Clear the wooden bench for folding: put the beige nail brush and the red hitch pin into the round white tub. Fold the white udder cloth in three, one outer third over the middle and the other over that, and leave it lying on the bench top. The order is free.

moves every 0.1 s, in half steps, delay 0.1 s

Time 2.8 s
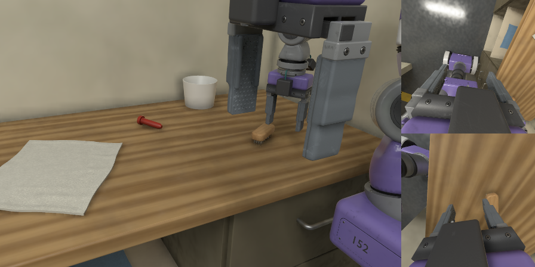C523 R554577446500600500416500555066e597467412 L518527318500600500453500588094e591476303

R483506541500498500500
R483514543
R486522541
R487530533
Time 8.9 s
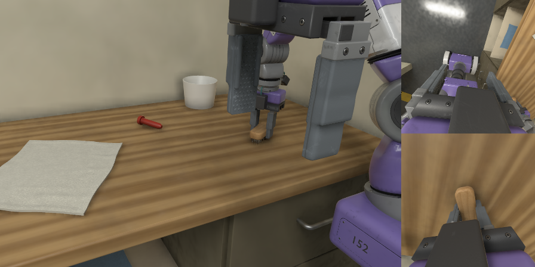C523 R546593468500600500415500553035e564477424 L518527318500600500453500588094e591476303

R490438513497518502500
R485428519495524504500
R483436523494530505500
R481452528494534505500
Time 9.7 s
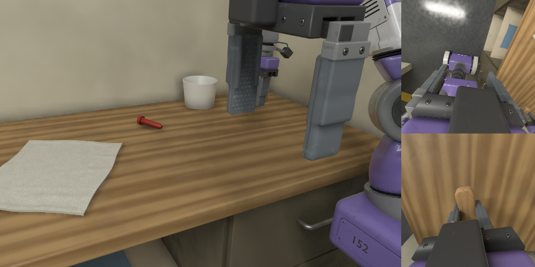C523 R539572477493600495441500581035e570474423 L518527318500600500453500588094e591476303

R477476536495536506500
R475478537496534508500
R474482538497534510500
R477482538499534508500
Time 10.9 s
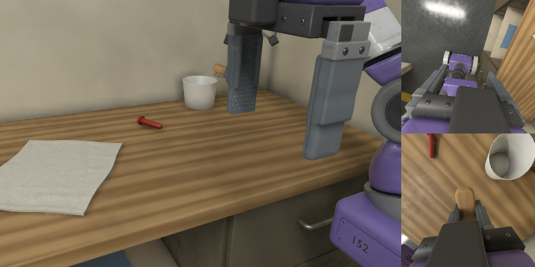C523 R522561503472596504516500599035e556484431 L518527318500600500453500588094e591476303

R473498546505536509500
R474500548505534509500
R474500548505534509500
R475500550506534508500
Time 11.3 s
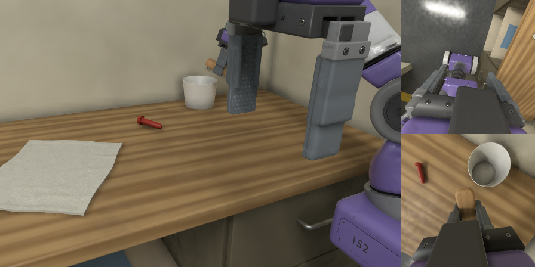C523 R516560513469594514542500591035e552490434 L518527318500600500453500588094e591476303

R475500550506534508500
R472502549506534508500
R471502550506534508500
R472502552508536507500
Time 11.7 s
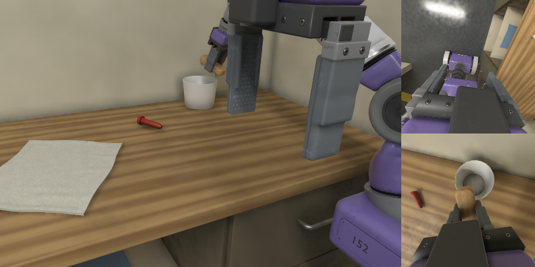C523 R511560524468591526564501577035e548496437 L518527318500600500453500588094e591476303

R473504554509536505500
R475506552509532505500
R480506543508526507500
R486504531506520505500
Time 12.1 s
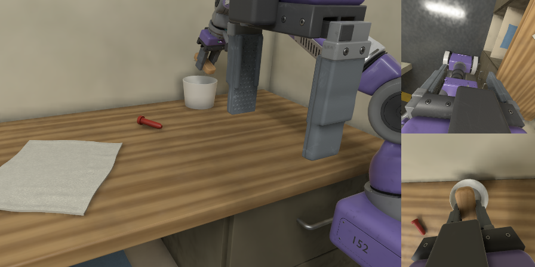C523 R504561535473588538581500558035e543506441 L518527318500600500453500588094e591476303

R492502516
hold
hold
hold
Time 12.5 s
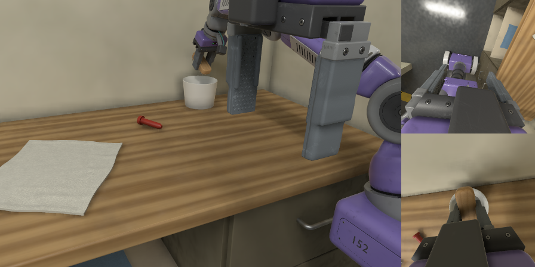C523 R503562540475586543586500551035e542510443 L518527318500600500453500588094e591476303

R499506498
R498516497499502498500
R496530495
R496538495497500500500
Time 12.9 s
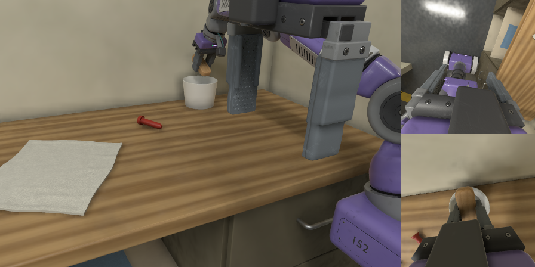C523 R502565539475587543587500550035e542510443 L518527318500600500453500588094e591476303

R498542497e487518500
R499540498e487518500
R496540498499500498500e491516502
R499540498
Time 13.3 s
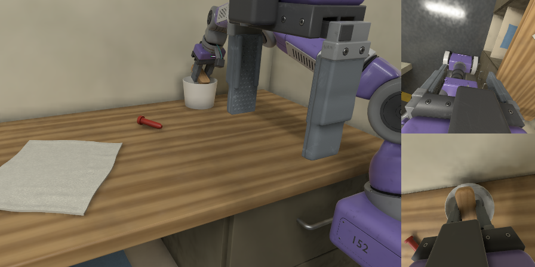C523 R502574538475587542587501550035e539514443 L518527318500600500453500588094e591476303

R500538500
R499540498499500498500
R500530500
R500522500
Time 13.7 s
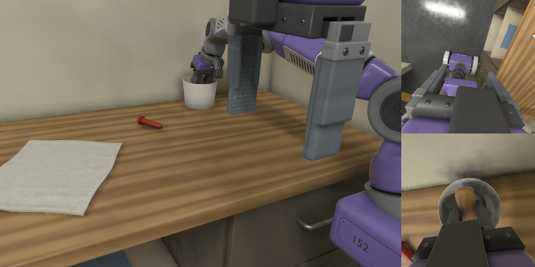C523 R501582538476588541587500550035e538517444 L518527318500600500453500588094e591476303

hold
R500502500
hold
R500500500
R500500500500500500514
R500500500500500500509
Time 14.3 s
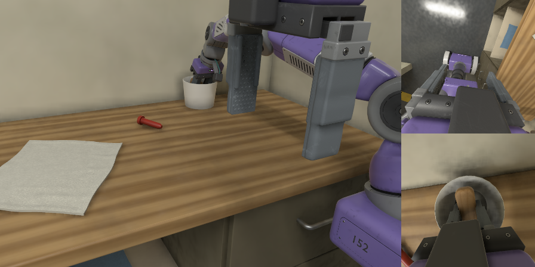C523 R501584538477588541587500550035e538518444 L518527318500600500453500588094e591476303

hold
hold
hold
hold
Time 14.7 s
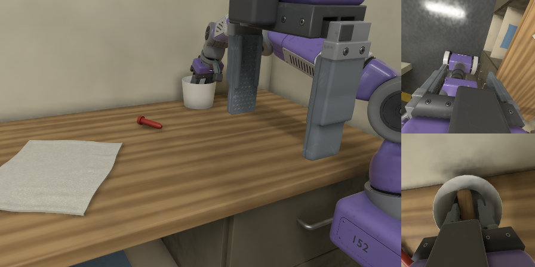C523 R501584538476588541587500550044e538519444 L518527318500600500453500588094e591476303

hold
hold
R503482500498500501500
R504462499
R505438494
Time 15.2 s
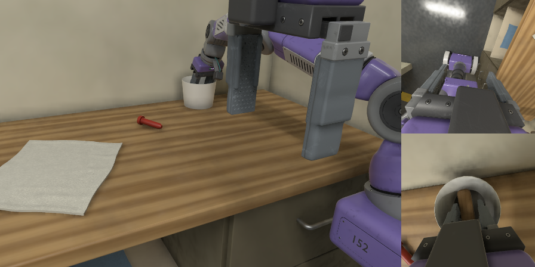C523 R502581539476588541587501550044e538518444 L518527318500600500453500588094e591476303

R502424483499498498500
R493428462496494498500
R485444441494488495500
R474464427491484495500
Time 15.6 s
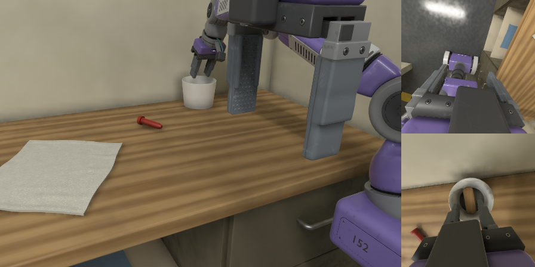C523 R501567533476589538585501553044e540509441 L518527318500600500453500588094e591476303

R467480422489482493500
R462494421488480491500e486478463
R456504420488478491500e483488465
R452512421490476490500
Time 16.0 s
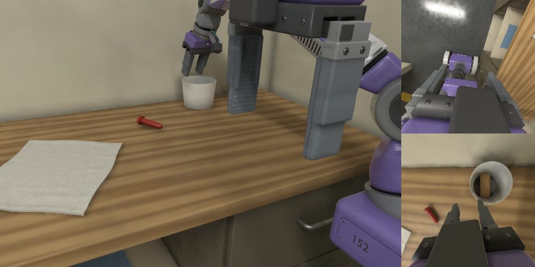C523 R494563516476593528577501564044e538501432 L518527318500600500453500588094e591476303

R450514425490476490500
R448518426490476490500
R448524429490478490500
R443530436493478491500
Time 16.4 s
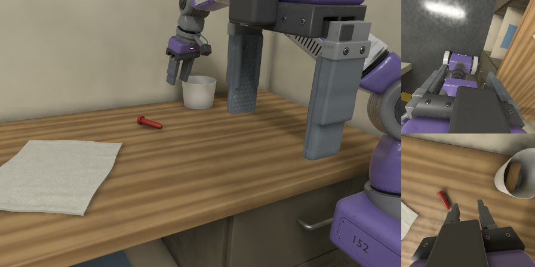C523 R483566499479596517564500577044e534500426 L518527318500600500453500588094e591476303

R440534443494480492500
R446546453494482492500
R453558463495484494500
R466554476498490497500
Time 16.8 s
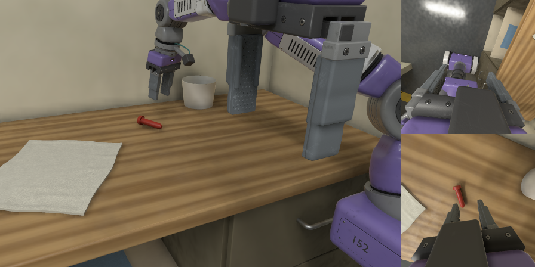C523 R471575487483598510552500585044e529507424 L518527318500600500453500588094e591476303

R478540484499494498500
R489520493
hold
R500500500
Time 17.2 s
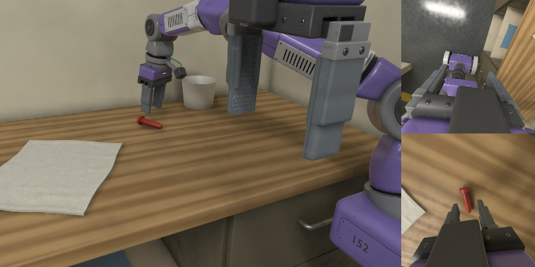C523 R467582484484598508548500587044e525513424 L518527318500600500453500588094e591476303

hold
R499502498
R502508499
R502516499502498499500
R500524497
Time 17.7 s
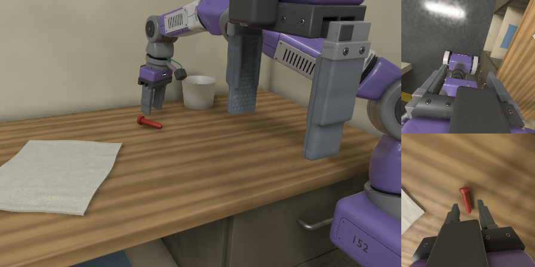C523 R467584484484598508548500587044e525513424 L518527318500600500453500588094e591476303

R501532494
R502536493
R504534495e491512492
R502526496
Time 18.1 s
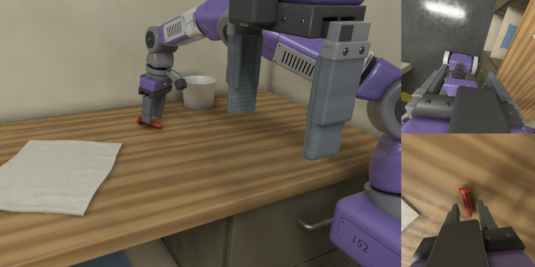C523 R468591483485598509548500588044e524514423 L518527318500600500453500588094e591476303

R503518498
R502510499 L500500500
hold
hold
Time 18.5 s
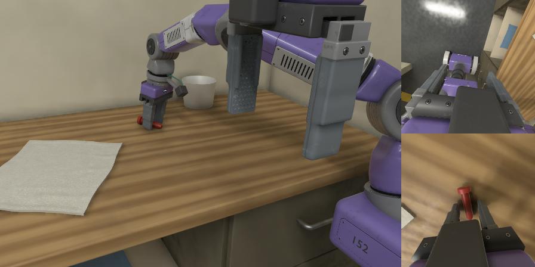C523 R468594482485598509548500588044e523516422 L518527318500600500453500588094e591476303

hold
R500500500500500500460
R500500500500500500460
R500500500500500500460
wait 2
R500500500500500500470
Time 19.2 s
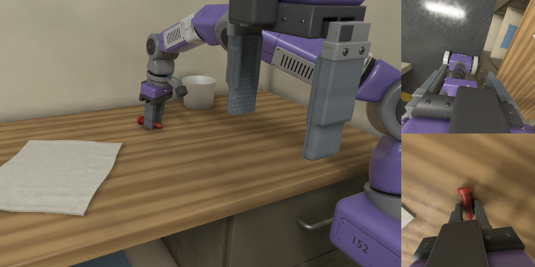C523 R468594482485598509548500588024e523516422 L518527318500600500453500588094e591476303

hold
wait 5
R501484502
R502464503500502500500
R507440509500504503500
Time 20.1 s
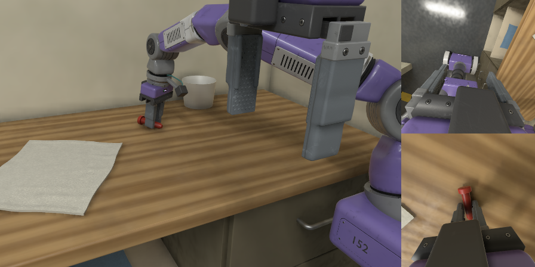C523 R468593483485598509548500588022e523515422 L518527318500600500453500588094e591476303

R515426516501506504500
R524424527504508505500
R529432534505512506500
R531436544505514506500
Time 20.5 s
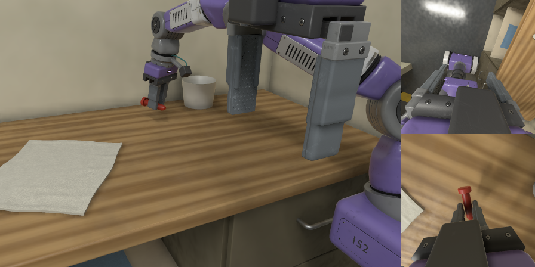C523 R471579486483598510552500586022e527508422 L518527318500600500453500588094e591476303

R535440551505516506500
R540450558505518506500
R539462561506520508500
R541476562506520508500
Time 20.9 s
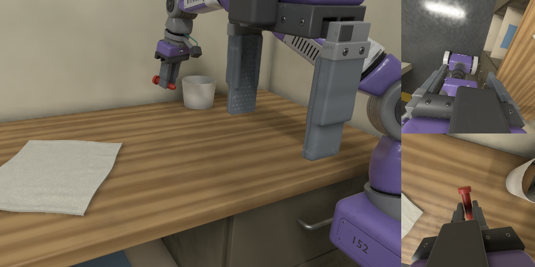C523 R479566497480597516562500579022e533503426 L518527318500600500453500588094e591476303

R541488567508520507500
R544494570508520507500
R547498570508520507500e508514527
R547498570508520507500e509516528
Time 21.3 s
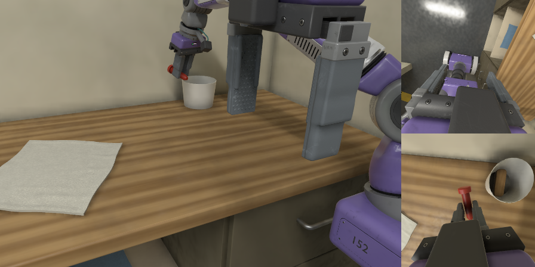C523 R488563511478594524573500569022e536503431 L518527318500600500453500588094e591476303

R547498570506518505500
R547498570506518505500
R545498569506518505500
R534498557505514504500
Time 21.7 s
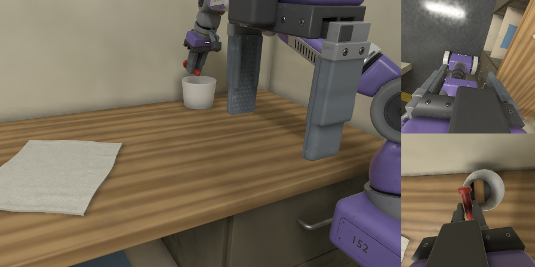C523 R498563527478592532582500557022e539508439 L518527318500600500453500588094e591476303

R525498542504510502500
R513500520
R505498506503502500500
hold
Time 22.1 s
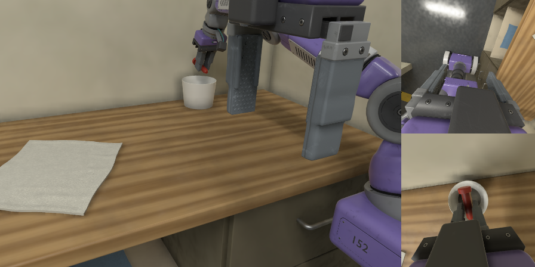C523 R503563536479591536586500551022e542512445 L518527318500600500453500588094e591476303

hold
R497508500
R497518500
R497528500
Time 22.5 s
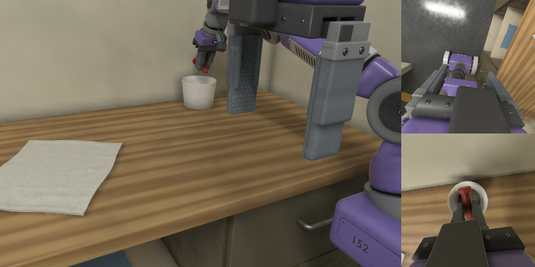C523 R503563536479591537586500550022e542512445 L518527318500600500453500588094e591476303

R498536501
R498540501497500500500
R498542501
R498540501
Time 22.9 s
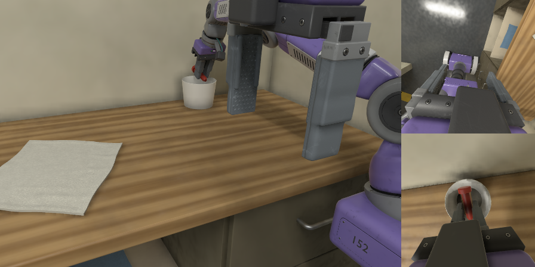C523 R503571536479591536586500550022e541515445 L518527318500600500453500588094e591476303

R500538500
R500530500
R499520498500500500500
R500510500
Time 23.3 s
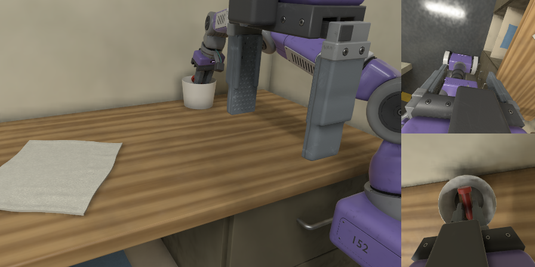C523 R503579537479591535586500550022e540518446 L518527318500600500453500588094e591476303

hold
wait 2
R502500499500500500515
R502500499500500500513
hold
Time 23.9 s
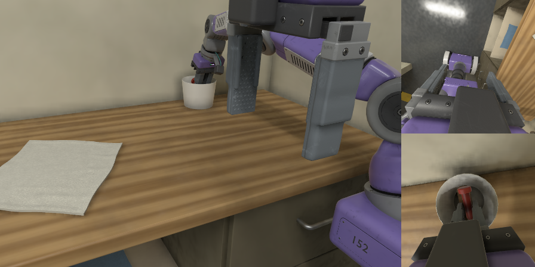C523 R503581537479591535586500550022e540518446 L518527318500600500453500588094e591476303

hold
hold
hold
hold
